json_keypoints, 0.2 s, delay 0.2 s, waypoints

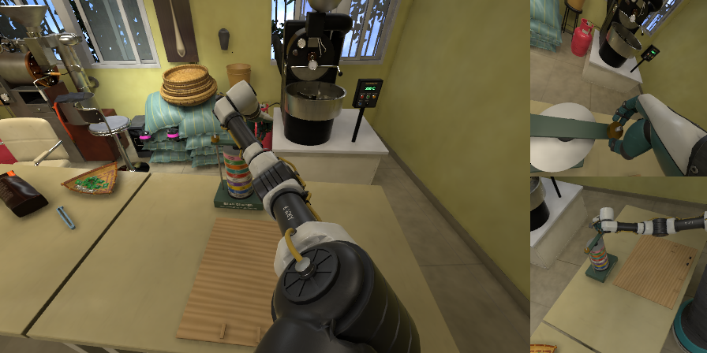R 419 -739 323, 0 0 -100, 0 -100 0, 28, tips 12 23 124, 24 67 125, 6 66 125, -9 40 58, -22 40 53. Base. Head -62 38. Camera 33 -82 748, 37 -69 -63, -88 -47 0
{"arm": {"points": [418.8, -738.9, 442.9, 418.8, -714.4, 322.9, 418.6, -762.8, 322.8], "thumb": [12.2, 23.2, 124.3], "index": [23.6, 67.2, 125.0], "middle": [5.6, 66.0, 125.0], "ring": [-9.3, 40.3, 57.9], "little": [-21.5, 39.6, 52.5]}, "base": [0.0, 0.0, 0.000], "head": [-1.078, 0.671]}

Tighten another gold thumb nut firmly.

{"arm": {"points": [417.6, -739.8, 443.5, 397.2, -719.4, 323.5, 438.0, -760.3, 323.5], "thumb": [14.4, 20.3, 124.3], "index": [23.6, 73.2, 125.0], "middle": [6.6, 73.4, 125.1], "ring": [-10.3, 41.3, 62.9], "little": [-21.5, 40.6, 56.5]}, "base": [0.2, 0.1, 0.000], "head": [-1.076, 0.670]}
